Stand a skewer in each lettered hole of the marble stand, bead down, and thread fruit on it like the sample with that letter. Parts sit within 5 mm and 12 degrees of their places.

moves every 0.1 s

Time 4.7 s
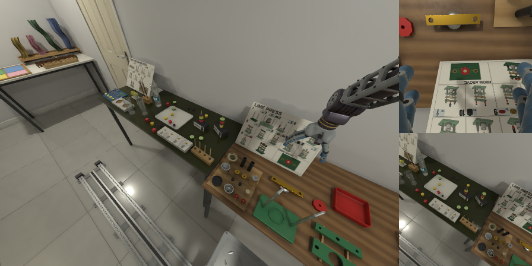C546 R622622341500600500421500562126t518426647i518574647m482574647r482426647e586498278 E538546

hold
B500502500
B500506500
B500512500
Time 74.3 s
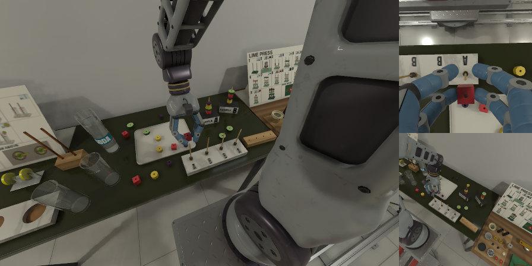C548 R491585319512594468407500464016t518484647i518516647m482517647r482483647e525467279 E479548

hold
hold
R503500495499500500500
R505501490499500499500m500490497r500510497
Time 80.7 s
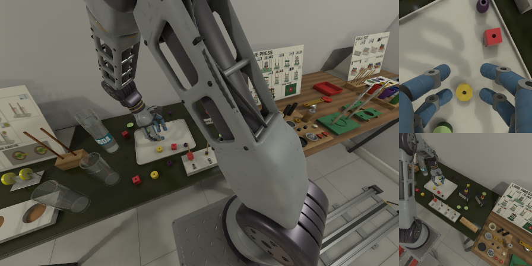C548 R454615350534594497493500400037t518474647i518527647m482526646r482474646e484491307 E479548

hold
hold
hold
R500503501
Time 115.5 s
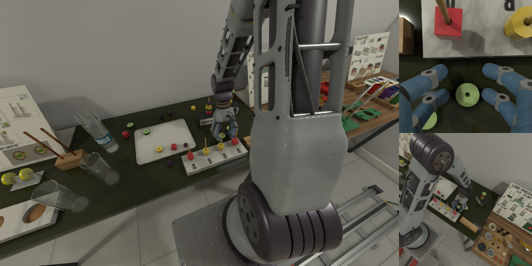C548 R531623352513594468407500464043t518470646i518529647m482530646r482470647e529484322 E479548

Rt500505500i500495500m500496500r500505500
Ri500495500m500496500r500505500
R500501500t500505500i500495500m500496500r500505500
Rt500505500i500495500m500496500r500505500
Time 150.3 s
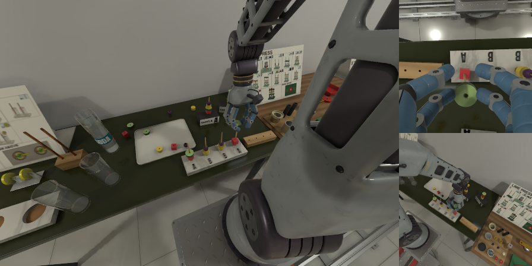C548 R539587336513596475407503464025t518479647i518520647m482521647r482478647e536466280 E479548

R501503494497500496500m500491498
R500504496
R501507498m500490497
R501512499m500490497r500510497
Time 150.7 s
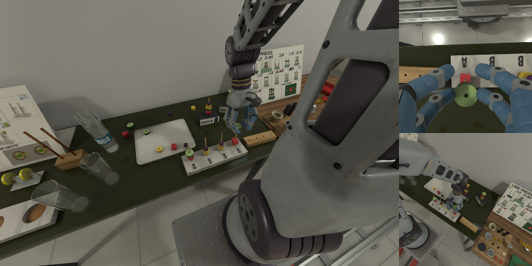C548 R539590335515595473407505464025t518479647i518520647m482522647r482479647e536466282 E479548

R501517499
R502525500r500511497
R503529501m500489497
R503528501
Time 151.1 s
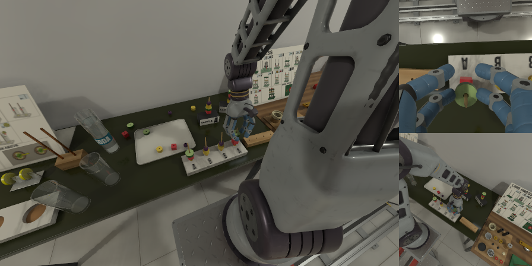C548 R540599335515595473407505464025t518479647i518520647m482522647r482479647e535468290 E479548

R502523500
R501516500
R501509500
R501504500r500512497
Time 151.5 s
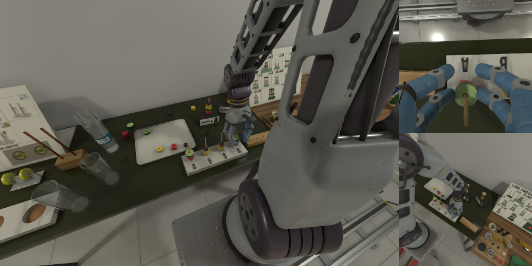C548 R541607335515595473407505464025t518479647i518520647m482521647r482479647e535470296 E479548

Rm500488497
hold
hold
Rt500498500i500503500m500490496r500509496
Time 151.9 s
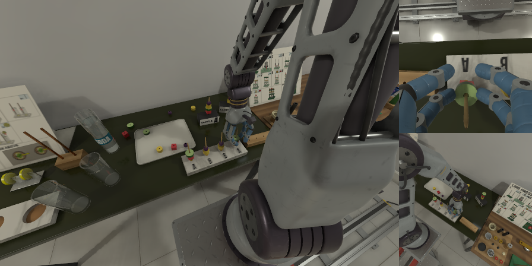C548 R541607335515595473407505464025t518479647i518520647m482522647r482479647e535470296 E479548

Rt500494500i500506500m500494497r500505497
Rt500493500i500508500m500497497r500502497
Rm500499498r500501498
Ri500503500m500500498r500500498
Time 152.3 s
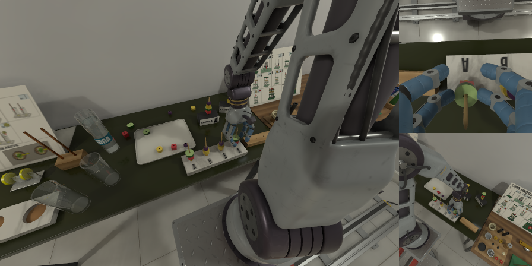C548 R541607335515595473407505464040t518472647i518528647m482523645r482478645e535470296 E479548

Rm500500499r500499499
Rm500501500r500498500
Rm500502500r500498501
Rm500503501r500496502
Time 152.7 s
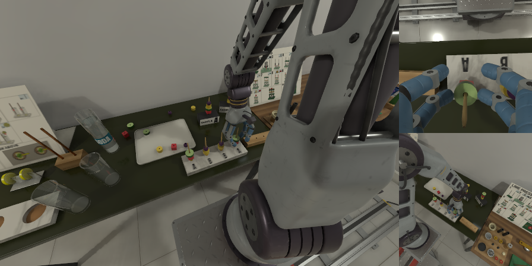C548 R541607335515595473407505464040t518472647i518528647m482524645r482476645e535470296 E479548

Rm500504502
Rr500497501
Rm500502501
hold
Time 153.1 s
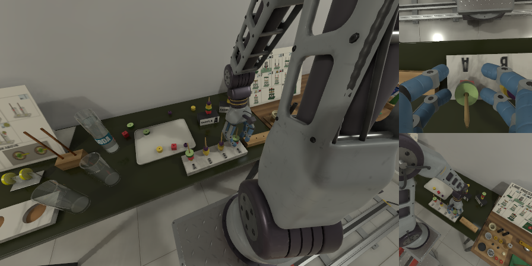C548 R541607335515595473407505464040t518472647i518528647m482528647r482472646e535470296 E479548

R500498500
R501492499503500504500
R501483498504500507500
R500469498503500505500
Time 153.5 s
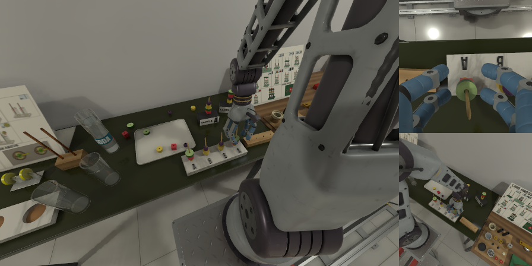C548 R541603335510597477407501465040t518472647i518528647m482528647r482472646e536468290 E479548

R498460499
R496456499500498500500
R493459500499496500500
R488466500499493500500
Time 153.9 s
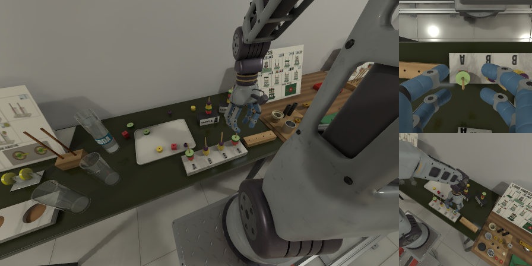C548 R539585334509597478408500462040t518472647i518528647m482528647r482472646e537465275 E479548

R481477501499490499500
R472490501498487499500
R465500501498484499500
R461508501498483499500
